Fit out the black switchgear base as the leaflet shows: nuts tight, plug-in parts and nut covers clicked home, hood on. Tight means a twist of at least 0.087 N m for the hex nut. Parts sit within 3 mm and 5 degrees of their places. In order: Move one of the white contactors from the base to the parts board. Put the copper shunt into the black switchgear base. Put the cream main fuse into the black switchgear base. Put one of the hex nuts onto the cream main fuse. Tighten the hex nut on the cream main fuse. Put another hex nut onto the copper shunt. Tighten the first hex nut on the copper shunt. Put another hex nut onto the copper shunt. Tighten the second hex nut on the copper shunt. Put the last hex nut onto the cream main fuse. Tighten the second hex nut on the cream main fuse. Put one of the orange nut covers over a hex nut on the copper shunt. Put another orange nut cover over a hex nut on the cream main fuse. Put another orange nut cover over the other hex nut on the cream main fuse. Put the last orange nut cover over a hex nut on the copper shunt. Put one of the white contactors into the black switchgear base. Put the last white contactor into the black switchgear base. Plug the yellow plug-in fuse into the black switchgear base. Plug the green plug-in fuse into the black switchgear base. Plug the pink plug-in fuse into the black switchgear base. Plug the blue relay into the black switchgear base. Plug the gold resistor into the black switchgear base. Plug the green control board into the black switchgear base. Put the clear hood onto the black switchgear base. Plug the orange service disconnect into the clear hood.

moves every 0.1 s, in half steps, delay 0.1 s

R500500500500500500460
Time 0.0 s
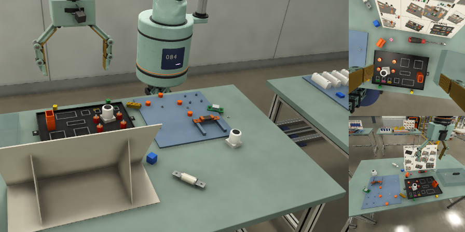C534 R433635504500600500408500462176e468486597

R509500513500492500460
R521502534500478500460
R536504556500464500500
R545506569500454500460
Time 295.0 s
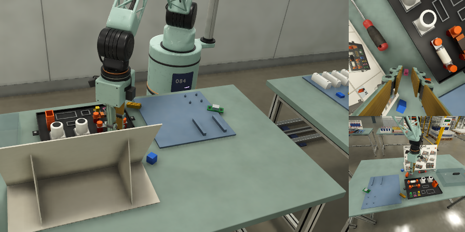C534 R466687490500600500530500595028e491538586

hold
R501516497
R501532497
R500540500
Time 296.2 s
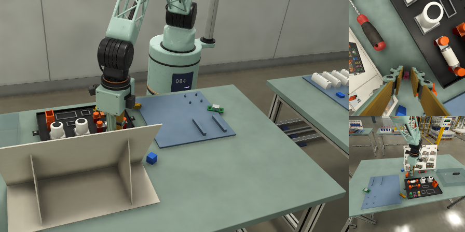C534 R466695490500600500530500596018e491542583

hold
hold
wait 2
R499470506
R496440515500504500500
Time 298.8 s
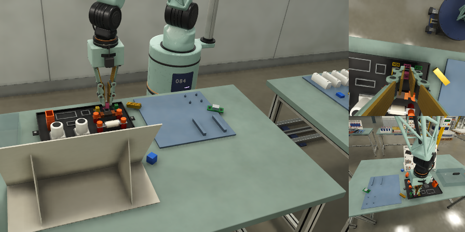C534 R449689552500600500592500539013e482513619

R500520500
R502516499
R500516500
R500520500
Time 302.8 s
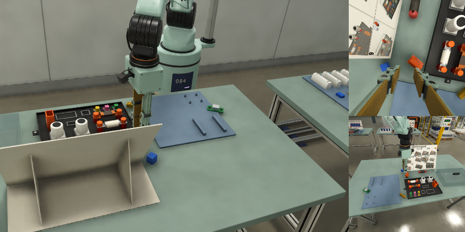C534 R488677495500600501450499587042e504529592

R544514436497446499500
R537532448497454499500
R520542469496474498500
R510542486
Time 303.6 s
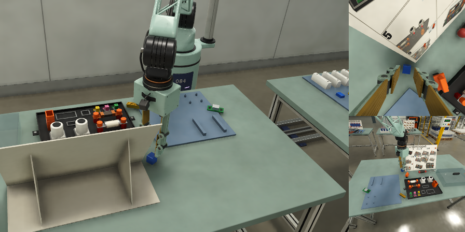C534 R498686480500600500419500558042e509541581

R500520500
R500538500500502500500
R502548499
R502536499
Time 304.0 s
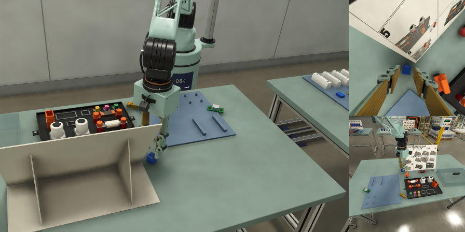C534 R498689480500600500419500558042e509542580

R500520500
hold
hold
R500500500500500500460
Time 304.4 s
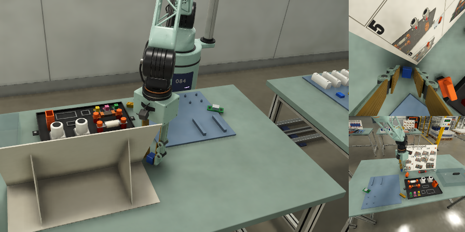C534 R498694480500600500419500558042e509544578

R500500500500500500460
R500500500500500500460
R500500500500500500464
hold
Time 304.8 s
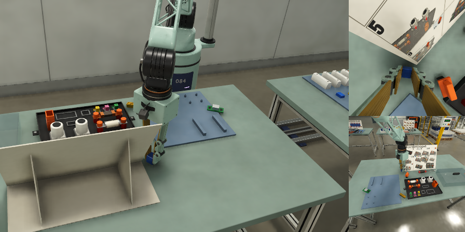C534 R498694480500600500419500558026e509544578

hold
hold
hold
R500468500
R498434501
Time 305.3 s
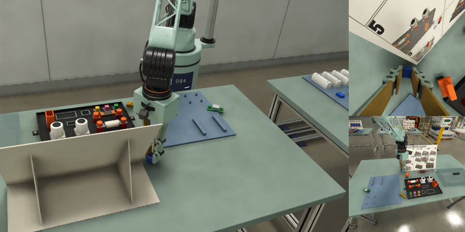C534 R498694480500600500419500558025e509544578

R490404510
R477406520500502500500
R454432543502510499500
R431464562502518499500
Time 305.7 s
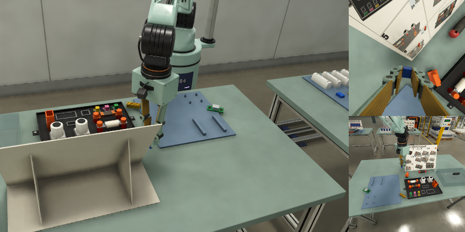C534 R495676483500600499420501559025e509536585

R416494572502522499500
R414500576503520501500
R415502577503520501500
R415504577504520502500
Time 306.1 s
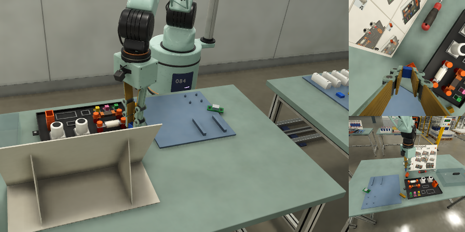C534 R479674498501600498429502570025e500527595

R414504576504520502500
R415502575504520502500
R415502575503520501500
R415504577503518501500
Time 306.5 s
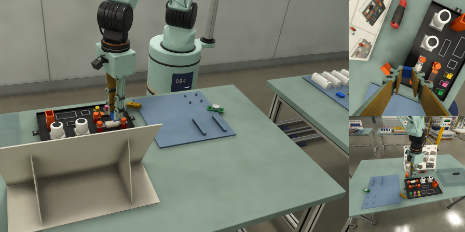C534 R461675513501600499440501580025e491521604

R414504576504518502500
R415502577504520502500
R415504575502520503500
R417508574502520503500
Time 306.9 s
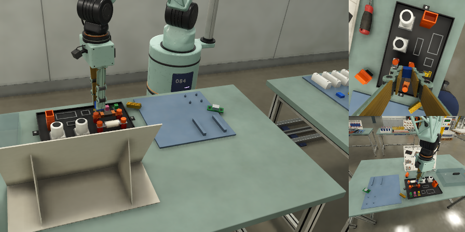C534 R444676529501600499452501588025e482517612

R429532563502516503500
R446558549504512502500
R470564528504506502500
R490548510
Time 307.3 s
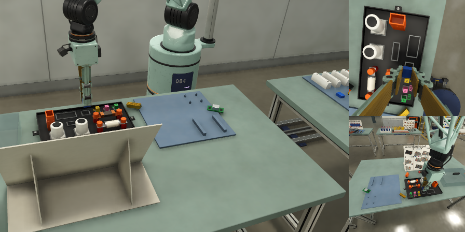C534 R432682540501600499460501592025e473517617

R500524500
R501510497499500503500
hold
hold
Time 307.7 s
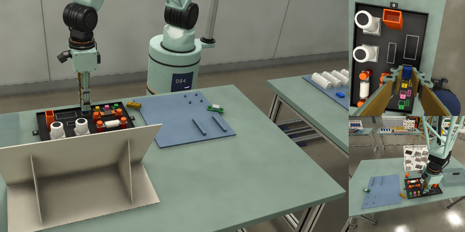C534 R430688541500600500461500592025e471520614

R501508502
R501516502
R502520499
R502516499
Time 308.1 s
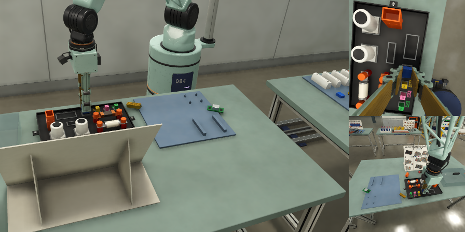C534 R430690541500600500461500592025e471521613

R500518500
R500520500
R500520500
R500514500
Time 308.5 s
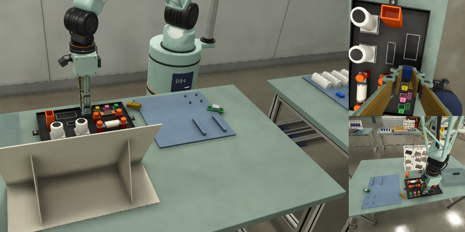C534 R430692541500600500461500592025e470522612

hold
hold
R500504500
R500498500
R500496500
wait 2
R500498500500500500515
R500500500500500500510
hold
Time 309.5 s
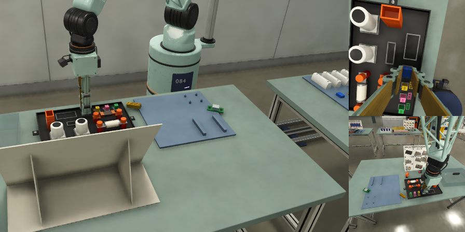C534 R430692541500600500461500592027e470522612

hold
hold
hold
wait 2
R504470502500500500497
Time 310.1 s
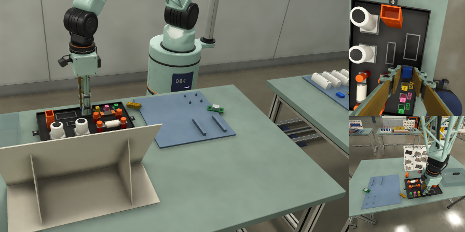C534 R430692541500600500461500592035e470522612

R512442507502502499500
R536434517505516497500
R557456527512532492500
R578482536514544488500
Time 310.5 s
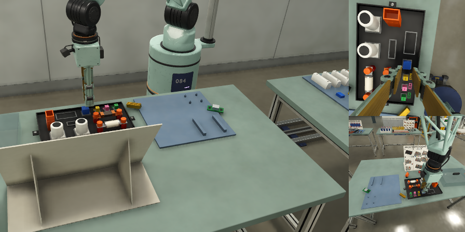C534 R435683544501600501468499595032e474517617

R590494543514548485500
R598504544515550483500
R598504544515550483500
R595504544514548481500
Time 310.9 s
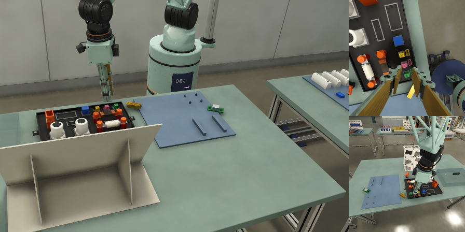C534 R453681552511599508502492600032e480513619

R589504541511546480500
R567502531508536483500
R546500522504524485500
R524500510
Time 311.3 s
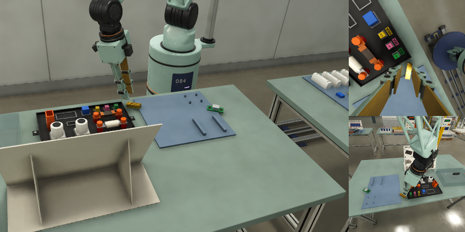C534 R469681559523597508528485595032e483511622

R508502504501504494500
hold
hold
R505518504498498501500
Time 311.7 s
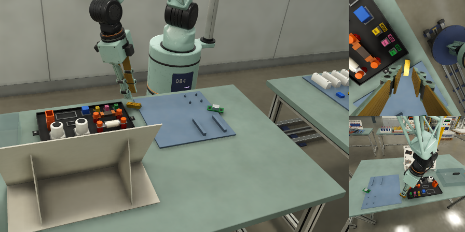C534 R471682560526596508531484594032e483511622

R511536505495498506500
R513540505496498508500
R511530505496498508500
R508526504
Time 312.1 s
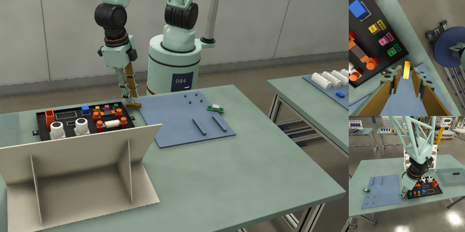C534 R473688561523597506530487594032e483512620

R508528504
R506526501
R506522501
R503512501
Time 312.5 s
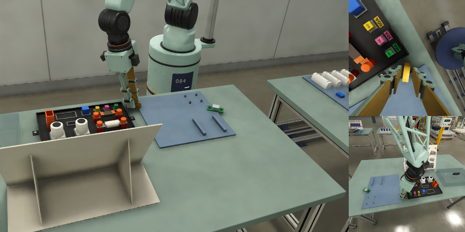C534 R474693561521598505530488595032e484513618

hold
hold
R500500500500500500468
hold
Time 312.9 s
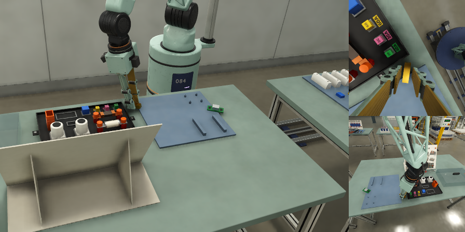C534 R474694561521598505530488595032e483514617

hold
hold
hold
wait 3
R493468497
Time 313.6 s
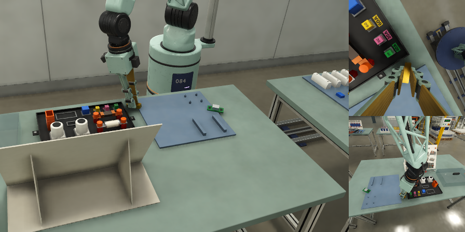C534 R474695561521598505530488595017e483514617

R483438492498498501500
R462422480499490503500
R442436462499482506500
R425458447500472507500
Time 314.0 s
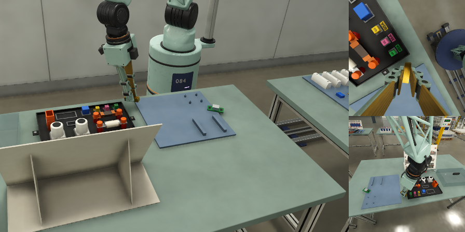C534 R471684560520598504528490596017e485510623

R416482437497464509500
R410500428495462511500
R410500428493462515500
R411500430490462514500
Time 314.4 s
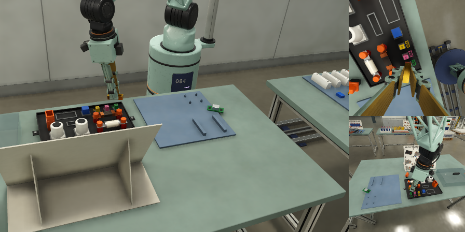C534 R455679548515599507506492600017e480514618

R411498430490462514500
R408500429489462512500
R412506432489462512500
R424532443488468511500
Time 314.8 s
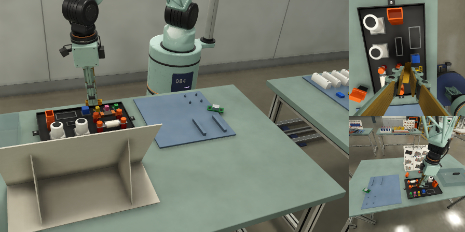C534 R437678533506600505479496598017e474521611

R444556453490476510500
R468562474493486507500
R488546489
R497524499
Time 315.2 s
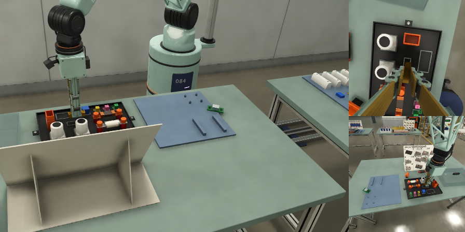C534 R425687524502600502462499593017e468529604

hold
R500500500498500501500
hold
R500502500
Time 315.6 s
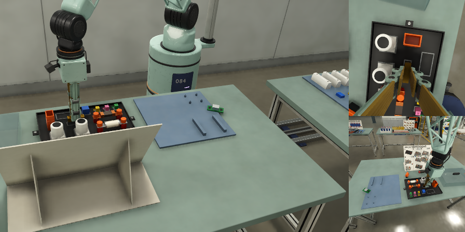C534 R424690524500600500462500592017e468530604

hold
hold
R500508500
R499516498
R499520498
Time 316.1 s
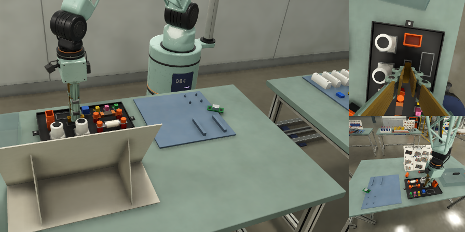C534 R424690524500600500462500592017e468530604

R499518498
R500516500
R500518500
R500516500
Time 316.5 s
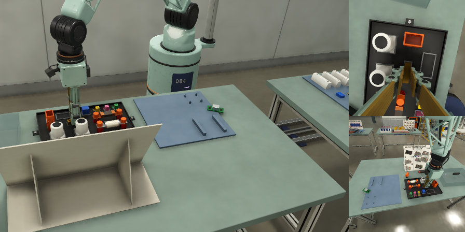C534 R424694524500600500462500592017e467532602

hold
hold
R500506500
R500498500
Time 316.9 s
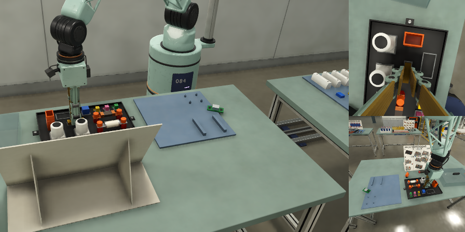C534 R424694524500600500462500592017e467532602

hold
R500496500
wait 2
R500498500500500500514
R500500500500500500510
hold
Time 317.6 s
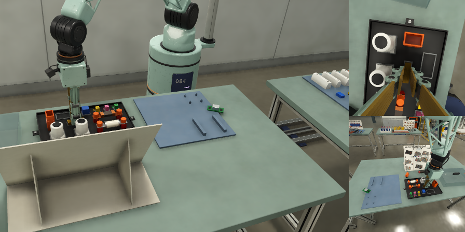C534 R424694524500600500462500592017e467532602

R500502500
hold
hold
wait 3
R501466502
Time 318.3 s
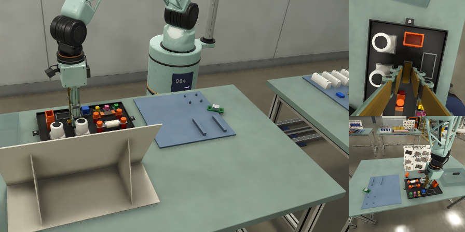C534 R424694524500600500462500592027e467532602

R509434503
R537420511500504500500
R568442521502508499500
R594470531502512499500
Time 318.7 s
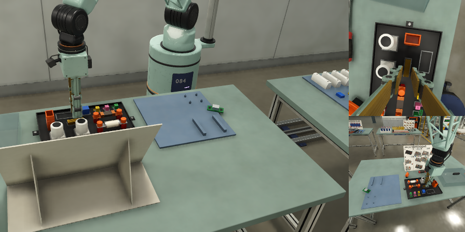C534 R427683525500600499463501593027e471526607

R606492534502512499511
R611506535502512499500
R611506535502514499500
R612504537503514498500
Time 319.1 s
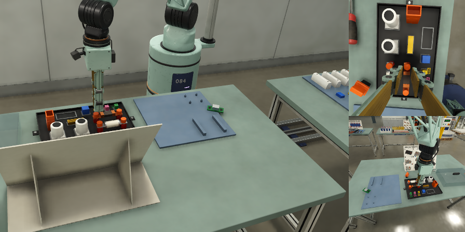C534 R448680531499600499471501596027e483517613

R612506537502512496500
R611506535502512496500
R610506537502512496500
R611508535502512496500
